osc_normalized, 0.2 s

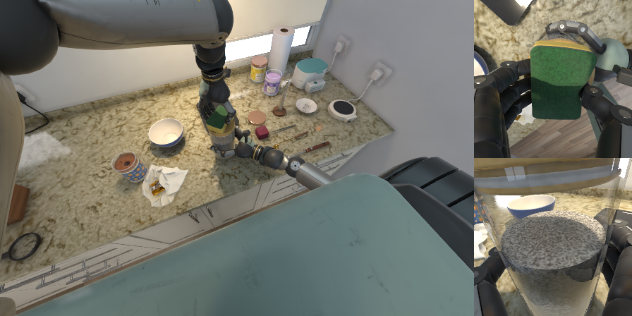R 535 -124 83, 76 64 -8, 64 -77 0, 90, tips 0 -54 145, 23 53 147, 0 54 147, -23 55 147. L 537 -125 207, 0 0 -100, -77 -64 0, 48, tips 0 36 145, 23 -30 147, 0 -30 147, -23 -30 147. Camera 118 -28 641, 47 -19 -86, -37 -93 0

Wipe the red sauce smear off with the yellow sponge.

[0.000, 0.000, 0.000, 0.000, 0.000, 0.000, -0.19, 0.000, 0.000, 0.000, 0.000, 0.000, 0.000, 0.000, 0.000, 0.000, 0.000, 0.000, 0.000, 0.006, 0.005, -0.030, 0.000, 0.000, 0.000, 0.47, 0.000, 0.000, 0.000, 0.000, 0.000, 0.000, 0.000, 0.000, 0.000, 0.000, 0.000, 0.000]
